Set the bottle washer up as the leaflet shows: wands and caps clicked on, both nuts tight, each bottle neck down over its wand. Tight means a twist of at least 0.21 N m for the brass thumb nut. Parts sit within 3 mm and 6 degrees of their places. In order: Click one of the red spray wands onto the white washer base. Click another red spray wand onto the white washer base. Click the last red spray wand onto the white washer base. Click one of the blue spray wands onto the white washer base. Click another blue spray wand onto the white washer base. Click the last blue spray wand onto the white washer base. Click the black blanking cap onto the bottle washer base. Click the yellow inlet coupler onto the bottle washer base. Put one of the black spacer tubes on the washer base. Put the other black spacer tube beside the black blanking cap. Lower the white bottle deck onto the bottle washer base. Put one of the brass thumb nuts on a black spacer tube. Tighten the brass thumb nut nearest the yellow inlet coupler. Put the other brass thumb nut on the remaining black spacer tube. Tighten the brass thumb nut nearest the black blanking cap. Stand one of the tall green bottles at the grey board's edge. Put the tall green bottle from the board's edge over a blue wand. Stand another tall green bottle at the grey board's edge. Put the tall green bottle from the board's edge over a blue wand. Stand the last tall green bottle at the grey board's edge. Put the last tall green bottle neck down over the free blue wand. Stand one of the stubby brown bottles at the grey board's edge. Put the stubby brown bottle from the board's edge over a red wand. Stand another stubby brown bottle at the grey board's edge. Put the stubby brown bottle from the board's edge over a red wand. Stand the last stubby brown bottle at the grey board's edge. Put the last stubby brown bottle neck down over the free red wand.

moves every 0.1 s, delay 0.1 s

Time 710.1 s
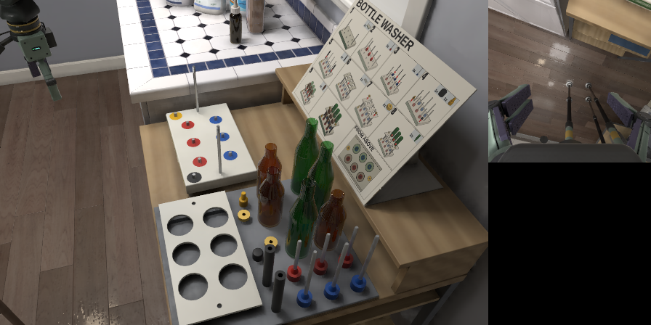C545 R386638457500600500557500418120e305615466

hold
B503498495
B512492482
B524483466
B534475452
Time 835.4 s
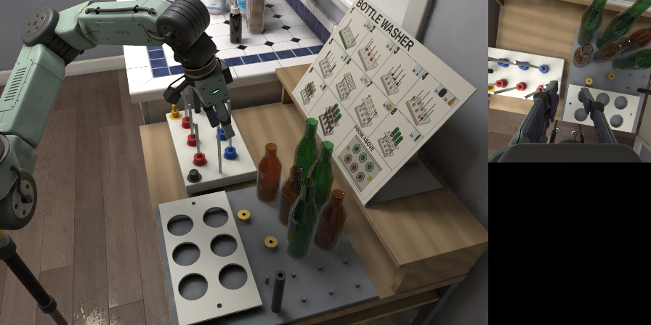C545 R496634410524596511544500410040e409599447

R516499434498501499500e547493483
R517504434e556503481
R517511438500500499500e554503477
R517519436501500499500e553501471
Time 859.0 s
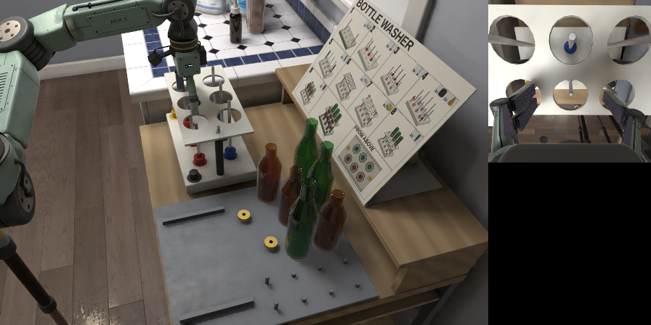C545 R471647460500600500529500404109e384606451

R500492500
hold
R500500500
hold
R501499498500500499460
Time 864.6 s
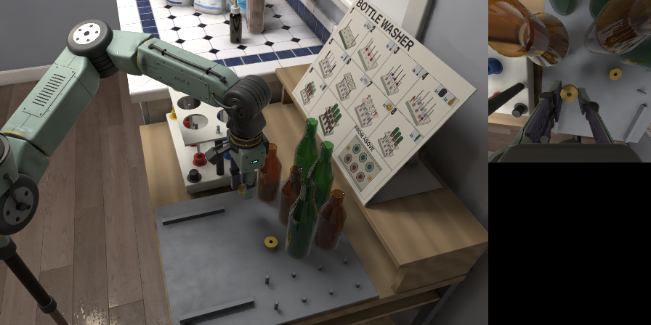C545 R506661406497600504550505414028e426603444

R504441529509468501500
R503445531511465498500
R503449536514462494500e498475488
R504452541516459490500e496479489
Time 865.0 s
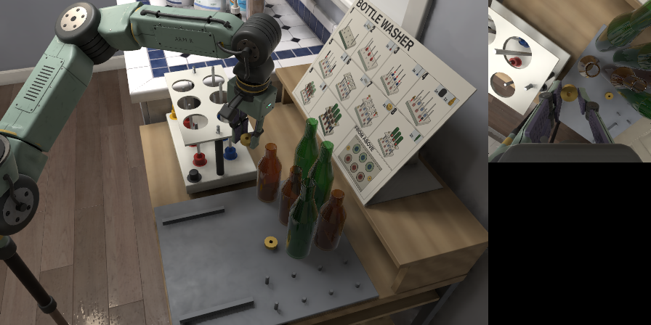C545 R507633422495598520591513460028e426592438

R506459545517459485500e495486494
R508466548517461482500e493490496
R509469552515465481500e496496499
R510468556512468482500e500499499
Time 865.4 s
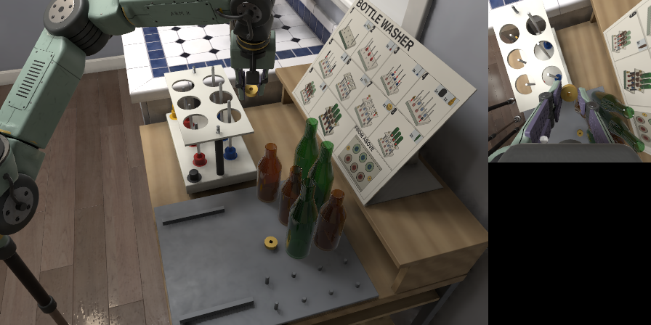C545 R510619441501592540599494511028e424587436

R511469559508470483500e504497496
R510471561506470484500e508496493
R503476560503470484500e508498495
R493484557499469484500e504502500
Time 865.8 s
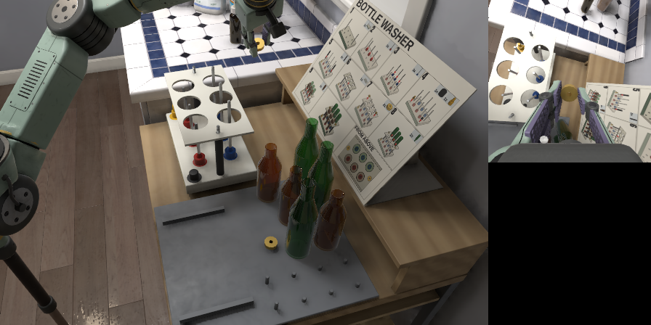C545 R513607467502588547580470553028e427586434

R481496552495469485500e497506507
R471508546491469487500e489509512
R462521538487470489500e479513518
R456530529484472491500e470517522
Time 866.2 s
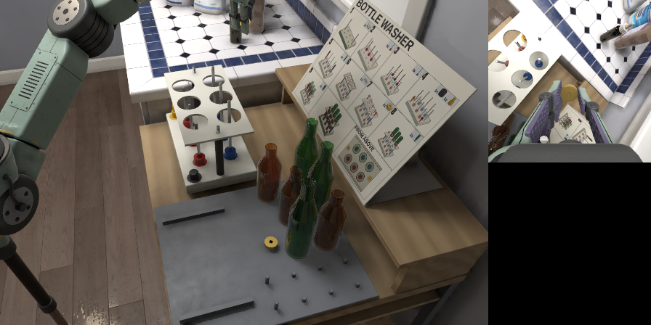C545 R498611488500595532533469589028e423590439

R453533522483475494500e466518521
R453533516483477496500e465516518
R454534511484479497500e464518517
R457534508485482498500e466520515
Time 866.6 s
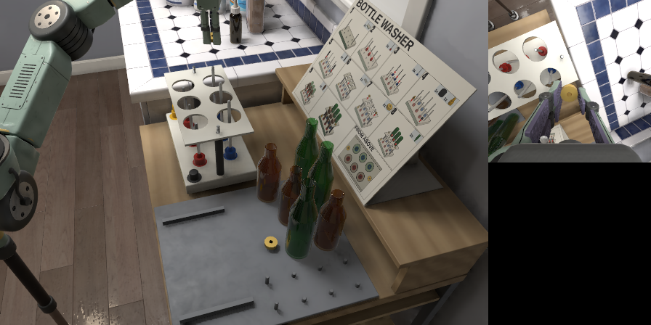C545 R477626494500600509499491600028e406598447

R469531504489487500500
R481526501493493501500
R492519498497497501500
R497513498
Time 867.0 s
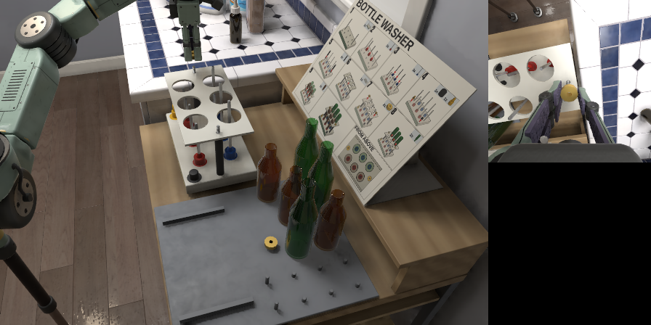C545 R470636495500600499489501599028e397605451

R499507499
hold
hold
hold
R501501500
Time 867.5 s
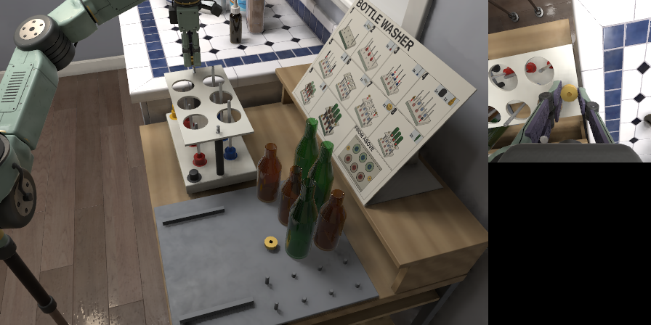C545 R469638494499600499489500599028e396606451

R501503500
R501505500
R501506501
R501505501
